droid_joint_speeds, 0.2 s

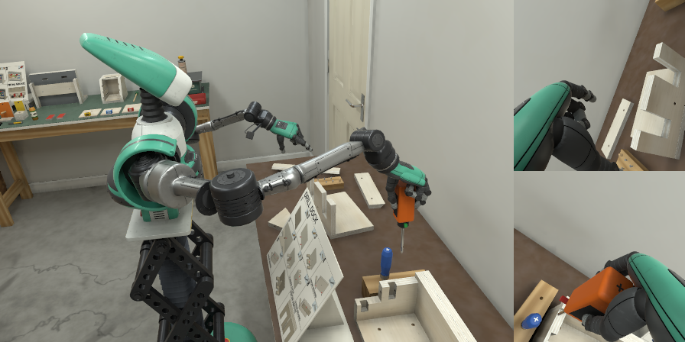R joints 104 51 -96 77 -103 61 -150, 635 -305 371, 4 -2 -100, 100 -1 4, 36, tips 16 19 125, 24 70 126, 6 70 125, -10 43 56, -22 42 51. L joints -1 55 3 132 44 -61 -5, 457 268 271, 39 17 -90, -79 57 -23, 72, tips 16 12 123, 16 -106 123, 6 -44 75, -10 -40 66, -21 -39 60. Torso joints 398. Base. Camera 224 -1152 971, 5 88 -48, 99 -10 -8

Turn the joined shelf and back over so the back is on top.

[0.25, 0.74, 0.10, 0.98, -0.07, 0.27, 0.16, 0.78, 0.000, 0.000, 0.000, 0.000, 0.000, 0.000, 0.000, 0.000, 0.000, 0.000, 0.000, 0.000, 0.000, 0.000, 0.000, 0.05, 0.11, -0.37, -0.05, 0.05, 0.38, -0.60, 0.25, 0.000, 0.000, 0.000, 0.000, 0.000, 0.000, 0.000, 0.000, 0.000, 0.000, 0.000, 0.000, 0.000, 0.000, 0.000, 0.000, 0.000, 0.000, 0.00]
